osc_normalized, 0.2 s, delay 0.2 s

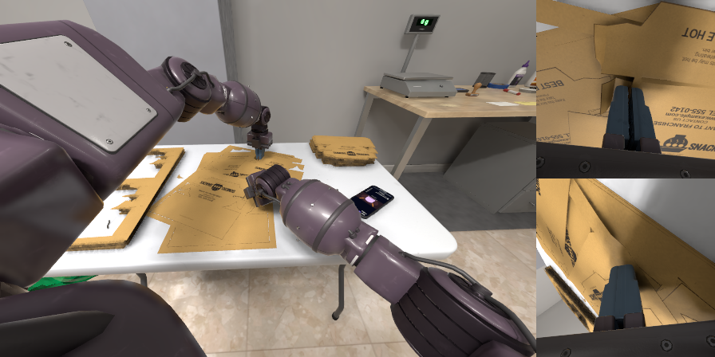R 630 396 17, 20 67 -72, -22 -68 -70, 0. L 815 547 23, 0 0 -100, 37 -93 0, 2. Camera 332 58 415, 59 54 -60, 68 -74 0

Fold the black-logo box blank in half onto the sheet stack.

[0.000, 0.000, 0.000, 0.000, 0.000, 0.000, 1.00, -0.008, 0.004, 0.082, 0.000, 0.000, 0.000, 1.00]
